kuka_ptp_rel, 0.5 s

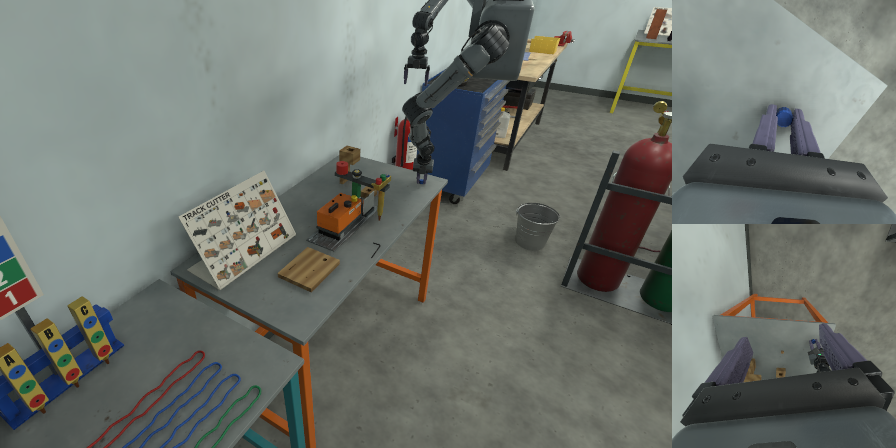R joints -45 132 27 131 -52 5 69, 362 -300 424, 0 0 -100, -100 0 0, 94. L joints 44 7 -121 72 -29 -28 -118, 248 -23 17, 2 -21 -98, -100 -9 0, 23. Torso joints 751. Base. Camera 49 1927 1079, 26 -78 -57, -95 -31 -1

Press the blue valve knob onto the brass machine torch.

L: PTP_REL {A1 0.85, A2 0.75, A3 0.43, A4 2.36, A5 -1.04, A6 -1.03, A7 0.89}
L: GRIP(0.0)
